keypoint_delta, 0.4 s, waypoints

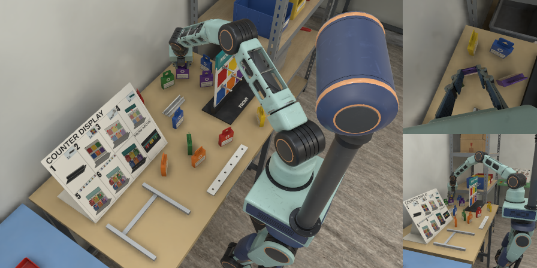R -82 1106 1267, -2 87 49, 100 0 4, 39. Base. Camera 2018, 0 79 62, 100 0 0

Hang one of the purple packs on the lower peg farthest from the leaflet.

R561349490499506480482506491 B500500500
